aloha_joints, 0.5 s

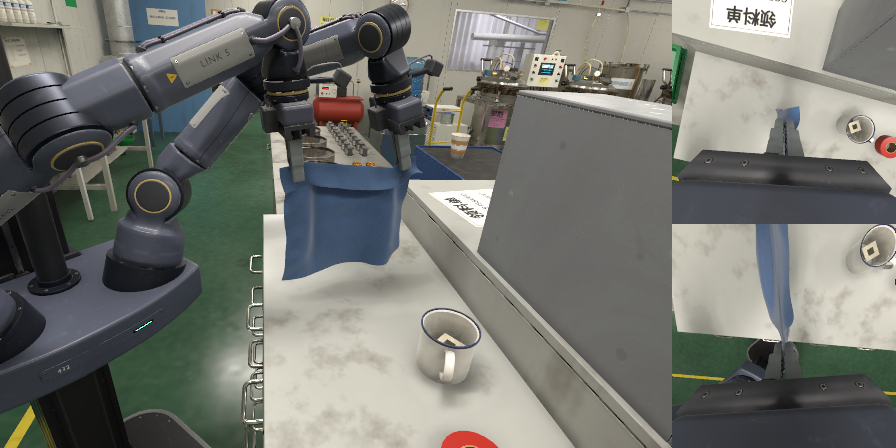R joints -48 66 50 28 -54 106 12, 393 258 252, 7 10 -99, 82 -57 0, 3. L joints 43 26 63 64 -60 97 -122, 509 426 263, 18 26 -95, 82 -58 0, 3. Torso joints 576. Camera 790 -213 456, -50 75 -43, 82 57 6
[0.752, 0.459, 1.098, 1.112, -1.055, 1.687, -2.125, 0.03, -0.844, 1.156, 0.877, 0.483, -0.944, 1.857, 0.208, 0.03, 0.576]

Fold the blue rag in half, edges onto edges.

[0.780, 0.419, 1.104, 1.219, -1.069, 1.603, -2.061, 0.05, -0.821, 1.158, 0.875, 0.517, -0.929, 1.876, 0.213, 0.00, 0.576]
